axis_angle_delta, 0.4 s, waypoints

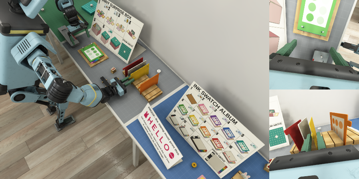R 466 -601 69, 100 -2 0, -2 -100 0, 18. L 392 -104 64, 0 -26 -97, -100 0 0, 110. Base. Camera 7 -1226 1168, 33 42 -84, 79 -61 0

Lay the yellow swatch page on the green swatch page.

right position: 1.6 0.1 0.0; rotation: 0.94 0.02 -0.35 0.3
left position: -0.1 0.0 0.0; rotation: 0.12 -0.06 -0.99 0.5
